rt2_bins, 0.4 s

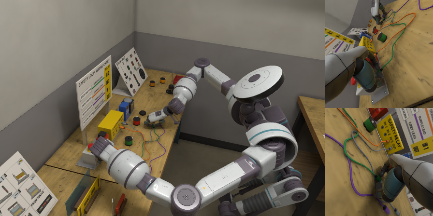R 659 -293 804, 11 -42 -90, 98 17 4, 11, tips 24 36 133, 26 81 135, 9 55 93. L 922 95 843, 39 -17 -90, 21 97 -9, 0, tips 29 -43 134, 29 -71 136, 9 -56 78. Base. Camera 638 1125 1838, -2 -85 -53, -100 -3 8

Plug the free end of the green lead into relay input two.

0 127 133 126 128 128 128 231 128 128 128 128 128 128 128 128 128 128 128 128 128 128 128 255 128 128 128 128 128 128 128 128 128 128 128 128
